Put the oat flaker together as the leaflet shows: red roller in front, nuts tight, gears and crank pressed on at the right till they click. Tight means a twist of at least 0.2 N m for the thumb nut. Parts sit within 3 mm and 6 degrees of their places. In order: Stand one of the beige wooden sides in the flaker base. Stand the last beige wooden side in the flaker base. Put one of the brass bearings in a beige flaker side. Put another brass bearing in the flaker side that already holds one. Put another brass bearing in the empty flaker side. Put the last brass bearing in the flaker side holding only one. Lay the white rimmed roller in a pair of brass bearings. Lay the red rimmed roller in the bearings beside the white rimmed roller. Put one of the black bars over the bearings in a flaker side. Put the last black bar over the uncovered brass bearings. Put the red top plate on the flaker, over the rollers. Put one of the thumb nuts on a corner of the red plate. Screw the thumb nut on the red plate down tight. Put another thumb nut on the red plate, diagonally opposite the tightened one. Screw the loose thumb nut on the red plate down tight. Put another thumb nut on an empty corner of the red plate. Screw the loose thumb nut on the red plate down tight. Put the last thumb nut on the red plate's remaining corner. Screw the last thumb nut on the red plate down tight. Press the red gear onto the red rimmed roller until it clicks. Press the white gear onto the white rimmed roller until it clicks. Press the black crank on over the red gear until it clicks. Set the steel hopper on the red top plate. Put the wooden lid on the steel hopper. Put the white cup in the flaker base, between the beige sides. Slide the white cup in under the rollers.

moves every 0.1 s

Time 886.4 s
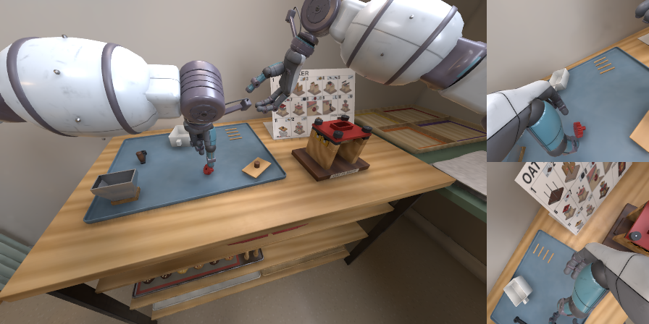C539 R511547391414550491546583531056t521520653i534596654m509596654e625530313 L469583357500600500555500417034t522480653i522405655m508446593e376520295

L499504501
L499505501500501500500
L500506502
L500505502e499500500
L500505501
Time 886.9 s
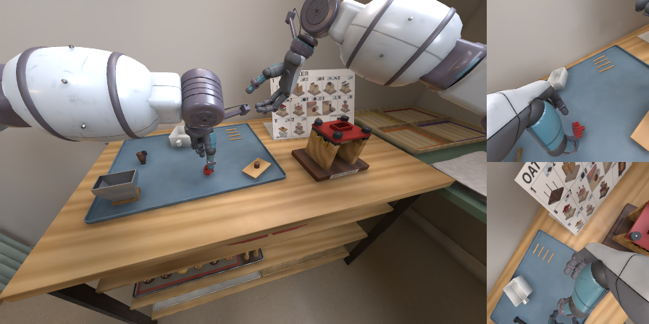C539 R510548391414550491545583531056t521520653i534596654m509596654e625531313 L469586358500600500555500416034t522480653i522405655m508446593e376522296

L499505500501501499500
L499507500
L499506501
L499506501
L499505500
